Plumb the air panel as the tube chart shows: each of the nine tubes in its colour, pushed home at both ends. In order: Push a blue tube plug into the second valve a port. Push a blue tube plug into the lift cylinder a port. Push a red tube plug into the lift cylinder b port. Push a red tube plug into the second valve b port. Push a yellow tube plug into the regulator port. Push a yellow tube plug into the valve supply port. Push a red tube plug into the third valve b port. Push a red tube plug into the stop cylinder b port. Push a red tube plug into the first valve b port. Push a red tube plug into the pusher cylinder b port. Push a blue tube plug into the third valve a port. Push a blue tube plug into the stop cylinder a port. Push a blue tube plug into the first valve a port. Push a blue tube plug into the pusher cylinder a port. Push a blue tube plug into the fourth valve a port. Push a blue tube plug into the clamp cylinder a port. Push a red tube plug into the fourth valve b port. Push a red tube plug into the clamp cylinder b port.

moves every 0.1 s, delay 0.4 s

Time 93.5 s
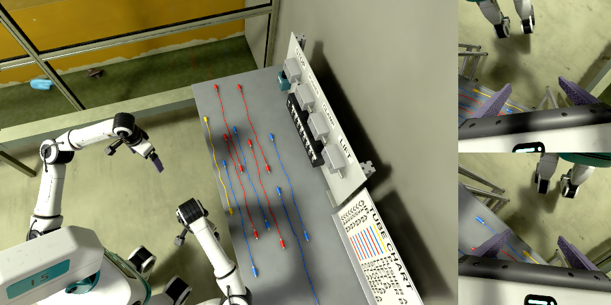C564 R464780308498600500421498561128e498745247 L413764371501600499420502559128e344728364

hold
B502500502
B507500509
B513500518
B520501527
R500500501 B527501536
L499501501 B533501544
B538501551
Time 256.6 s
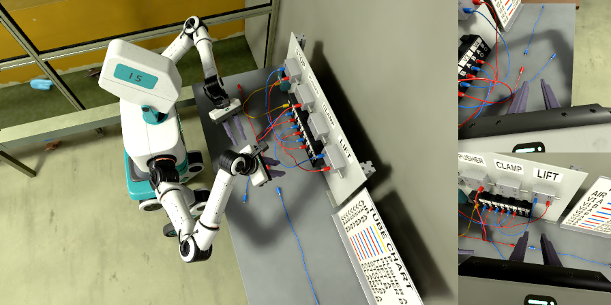C564 R540750350564574522533500406033e465746285 L503784398538574445417501444033e458729507

R509505458499499499500 L502520458500513499500
R506503471 L502525467500513499500
R503501484499500500504 L502525478499511500500
R501500494499500500497 L502520491499507500500
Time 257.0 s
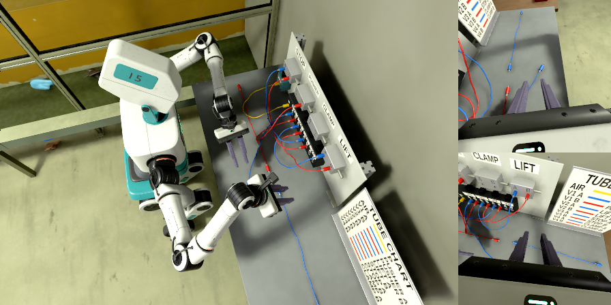C564 R546753324563574524536500407033e458756280 L505790371524574437407500464033e472738484

L501512499
L501505500500501499500
hold
hold
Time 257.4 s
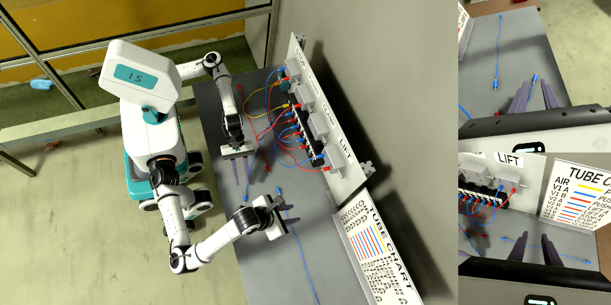C564 R549754313563574524537499407037e456758279 L506800358513574434402500481033e477750475

hold
hold
hold
L501506495
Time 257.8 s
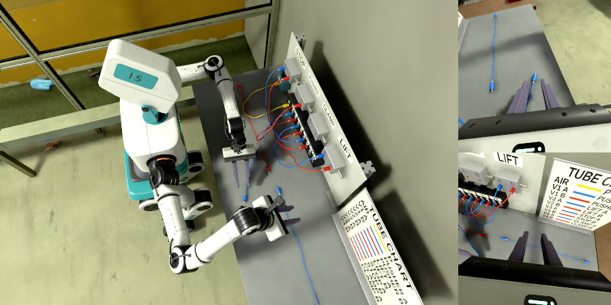C564 R548754313563574524537499407034e456758279 L506802358512574433401501483033e477751475

L503512489500501500497
L504517484500501501507
L504519482500501500500
L502517484
L502514488
L502510492500500500500
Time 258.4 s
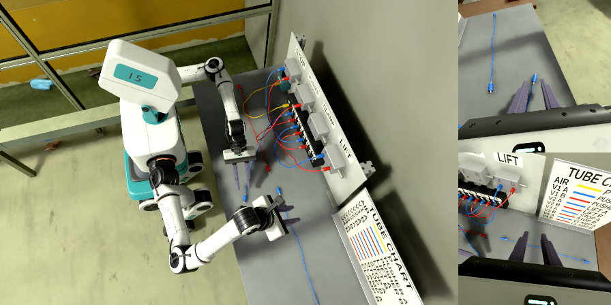C564 R548754313563574524537499407034e456758279 L507805356511574433401501484033e478752472

L501506494
hold
hold
L500502498500500500470
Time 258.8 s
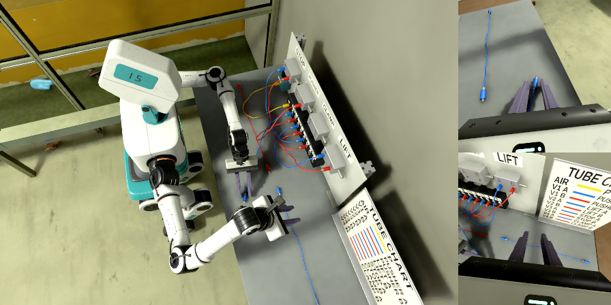C564 R548754313563574524537499407034e456758279 L508813349510574433401501485030e478758464

hold
hold
hold
hold
L499502500
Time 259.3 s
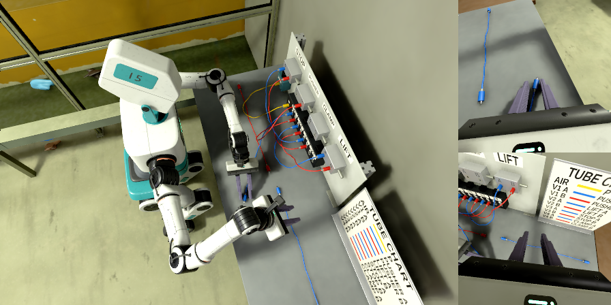C564 R548754313563574524537499407034e456758279 L509814348511574434401501485030e478758463

hold
hold
L499493501500497501500
L500482503501493501500
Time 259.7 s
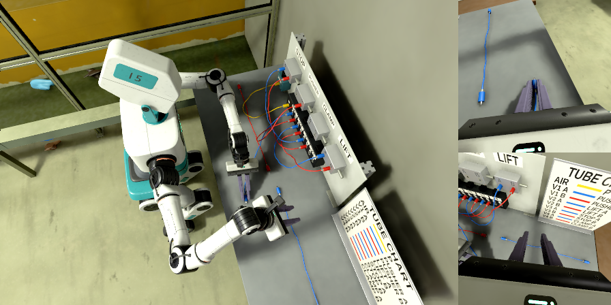C564 R548754313563574524537499407034e456758279 L509814348511574433401501485013e478758463

L504468510501489500500
R500500499 L507461517500485500500
R501502497500502500500 L508463521500485500500
R502504494500504500500 L508471520500487500500
R502503495500503500500 L505484513500492500500
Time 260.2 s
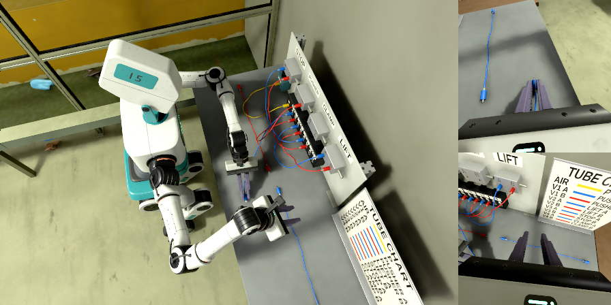C564 R549754313563574524537499407034e456758279 L509808349515574435403500478013e477750465

L502495504
hold
hold
hold
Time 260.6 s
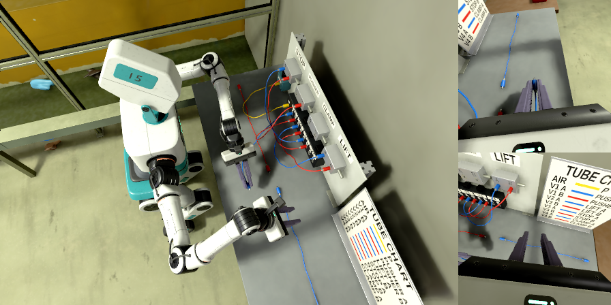C564 R549755311564574522533499406034e456758279 L512794357529574439409501458013e474738471

R501503496500503500500 L503491507500496500500e496489505
R503506490500507500500 L506481516500492500500e492480510
R505510481500511500500 L509471525500488500500e488474515
R508515474500516500500 L511466532500484500500
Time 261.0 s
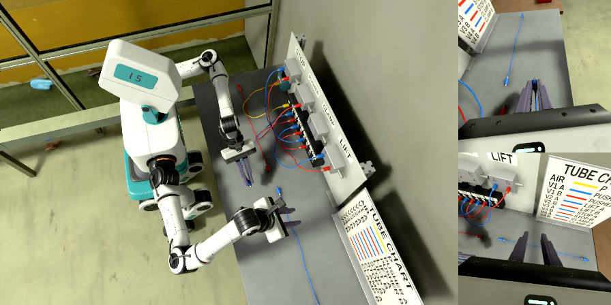C564 R549755311564574522533499406034e456758279 L512793358529574439410501457013e474738471

R510518470500518500500 L512463535501483500500
R511518469500519500500 L512462535501483501500
R511518469500519500500 L513463534500482501500
R510517470500519500500 L513465534500482500500
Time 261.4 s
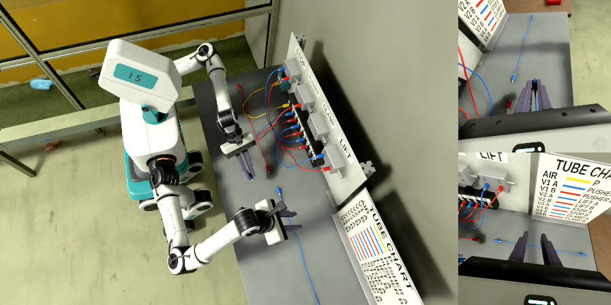C564 R551759305566574513520499402034e454760278 L515784366538573444417500444013e468727477

R509517469500519500500 L514468536501482500500
R509517469500519500500 L516471539501482500500
R509517469499519500500 L518478541500482500500
R510517470499518499500 L520484543500482500500
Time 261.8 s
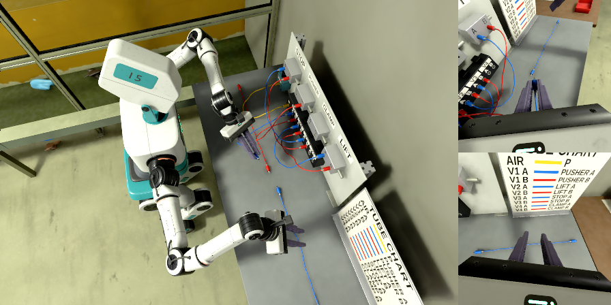C564 R555767291567574494491500400034e453762278 L520767382551574456435500424013e460716483

R510518469500518499500 L522491545501482500500
R509518468500519500500 L524496546501482500500
R509518470500519500500 L526499547501482500500e493497507
R509518471499519500500e514492506 L526500548500483500500e494498506
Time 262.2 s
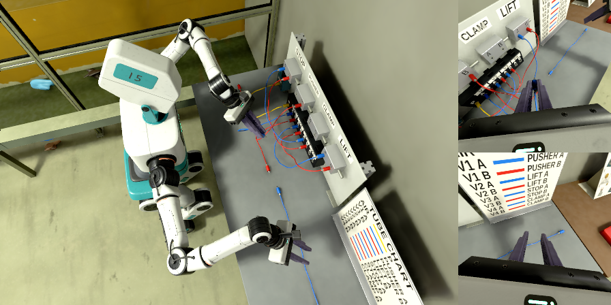C564 R559774278562574475463499407034e455761278 L526756400561574472458500409013e454711488

R508518471499519500500e515490507 L525500547500483500500
R508517473500518499500 L524501546501482500500
R507521476500518500500 L524507539501483499500
R506523478499518500500 L525513532501484499500
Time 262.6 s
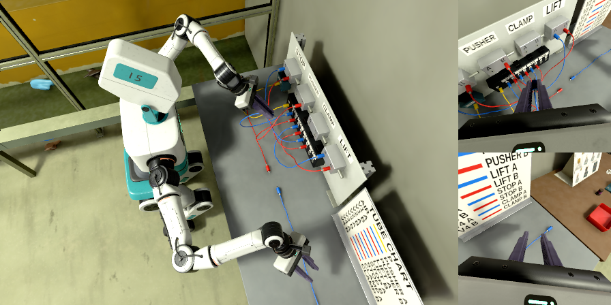C564 R563782266554574460441500419034e459760280 L535754418566574488481500402013e452710490

R504524483499518500500 L523517523500486500500
R502524488500517500500 L520518514500488500500
R501519494500512500500 L514514507501492500500
R500513498500507500500 L508509503501495500500
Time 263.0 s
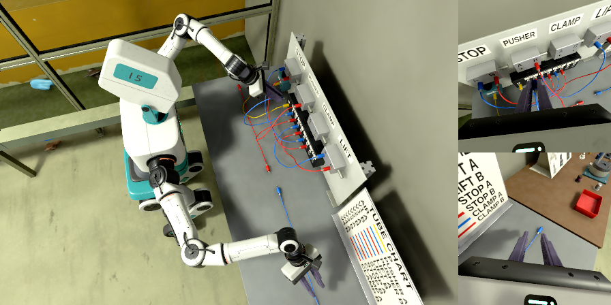C564 R567792253538574445418500442034e469756285 L546756440567574507510501401013e453711491

R499506499 L503504501
R500502500500501500500 L501501500
hold
hold
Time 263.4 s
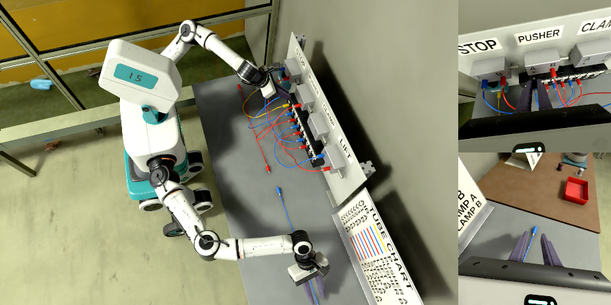C564 R567801249525574438408499461034e476756290 L554763446564575518526501403013e457714486

hold
hold
L506500500500500499500
L511500501
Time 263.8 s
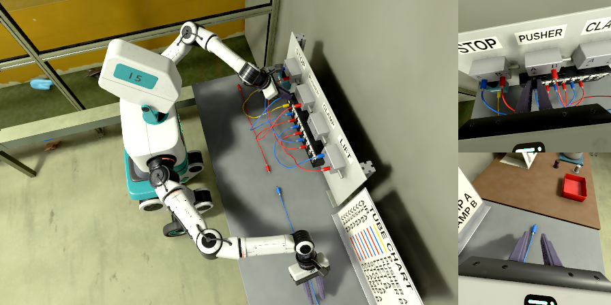C564 R567802249524574437407499463034e477756290 L555763446564574519527501404013e458714486

L513500501
L512499502
L511500502
L513500503
L512500503
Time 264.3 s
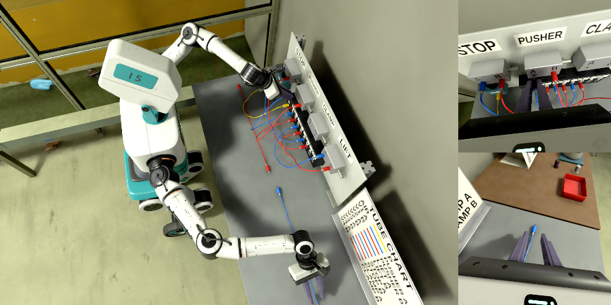C564 R567802249524574437407499463034e477756290 L558763446565574519527501404013e459716484

L507500502
L503500501
L499500500
L498500499
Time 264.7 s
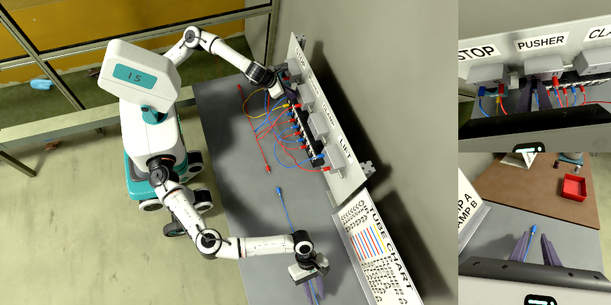C564 R567802249524574437407499463034e477756290 L560763447563575519527501404013e461718482

hold
hold
R503505495500500500503
R506511489500500499495
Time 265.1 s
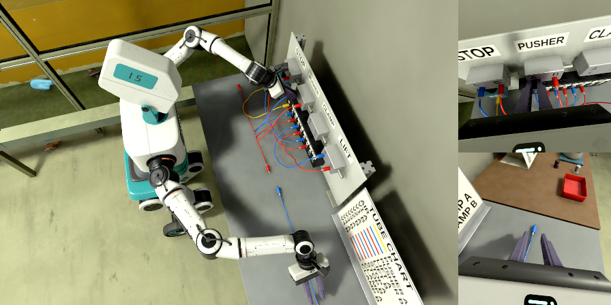C564 R567802249524574437407499463034e477756290 L560763447565574519527501404013e460717484

R507517485
R508519484499500500500
R507517486
R505513489
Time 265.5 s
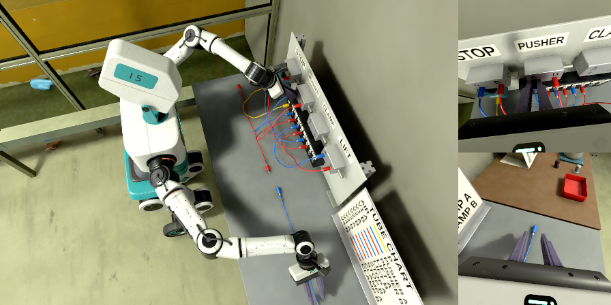C564 R568803248524574437407499463034e478756291 L560763447565574519527501404013e460717484

R503509492
R502505495
R501502498
R500502498
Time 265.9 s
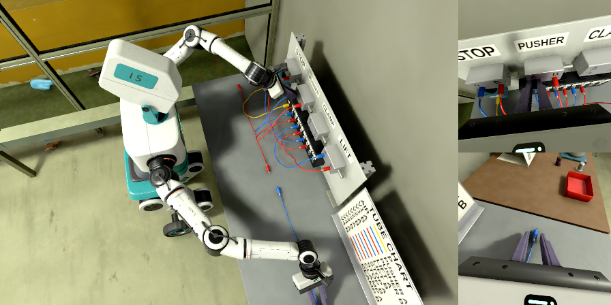C564 R572811242524574437407499464029e482759294 L560763447565574519527501404013e460717484

hold
R500502498500500500471 L498500499500500500515
L498500499500500500511
hold
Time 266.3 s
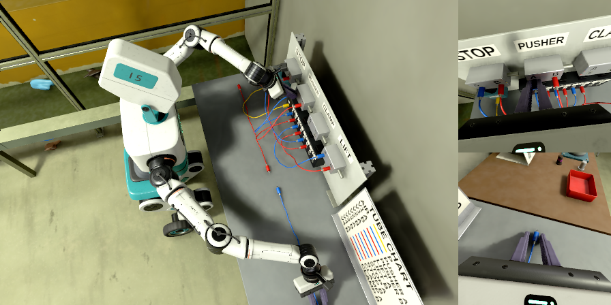C564 R573813240524573437407499463029e483760295 L560763447565574519527501404013e460717484

hold
L501500500
hold
hold
L500500500500500500506
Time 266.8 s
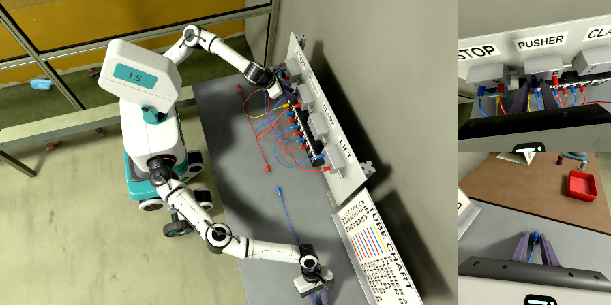C564 R573813239524573437407499463019e483760295 L560763447565573519527501404028e460717484

R499502499500500500500
hold
hold
hold
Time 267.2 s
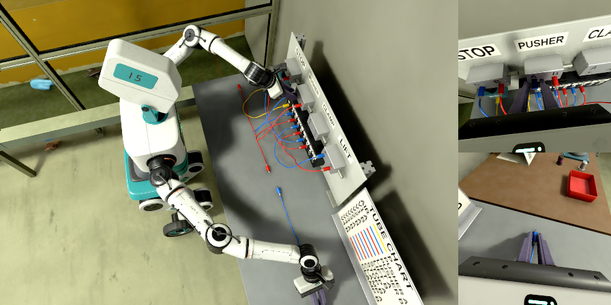C564 R573813239525573437407500463014e483760295 L560763447565574519527501404024e460717484

hold
R499493500 L495494497
R498483503500499500500 L487486496500501500500
R497469514500495500500 L475476498500502500500
R496461524500492500500 L467470501500503500505
R496465528500492500500 L466476508500503501500
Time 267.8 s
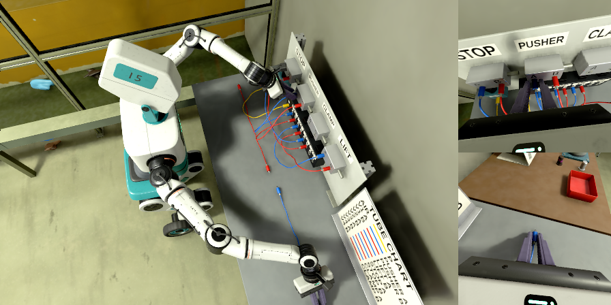C564 R573813239525573437407500463014e483759295 L560763447565574519527501404024e459716484

R496475527500492500500e487493491 L471487513500503501500
R498486517e493493496 L484495509
Re499497500 L495499503500500500497e495497503
L500501500e498497499
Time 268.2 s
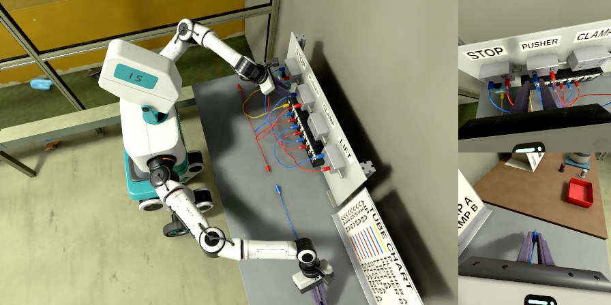C564 R572801245529573439410500457014e478756291 L550754446566573517524501403024e453711488

L500501500500500501500
hold
hold
hold
